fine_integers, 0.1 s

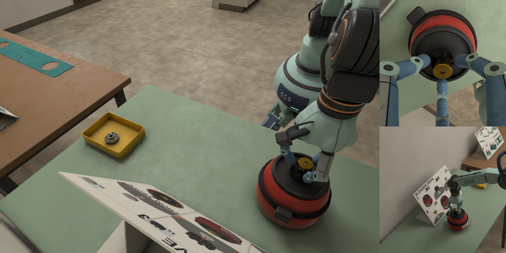R 472 302 152, 0 0 -100, -67 -74 0, 43, tips 0 -30 146, 25 15 146, -26 14 146. Camera 804 402 537, -37 -60 -71, -83 56 -4
47176,30218,15174,29312,-11261,-63,4261,0,-2977,14649,2502,1469,14601,-2576,1363,14630

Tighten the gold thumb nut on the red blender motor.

47176,30219,15474,29312,-11265,-63,6364,0,-4510,14650,3892,2261,14602,-3912,2254,14632
